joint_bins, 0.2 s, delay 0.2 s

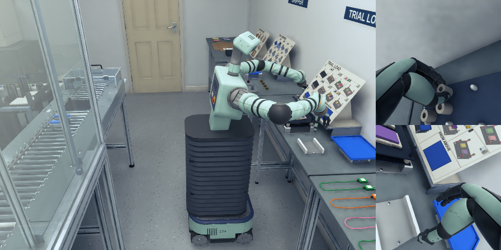R joints 67 98 -55 122 107 -56 28, 473 -291 141, 0 0 -100, 85 53 0, 66, tips 13 0 105, 18 78 105, 3 78 105. L joints 80 62 -78 71 77 -69 88, 671 375 31, 0 0 -100, -87 -50 0, 12, tips 13 -27 104, 18 -52 105, 3 -50 106. Torso joints 210. Base. Camera -231 -1599 877, 1 88 -47, 100 -3 -3

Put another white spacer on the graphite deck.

128 128 128 128 128 128 128 208 128 128 128 128 128 128 128 128 128 130 144 133 160 133 127 117 0 128 128 128 128 130 128 128 128 128 128 128 128 128
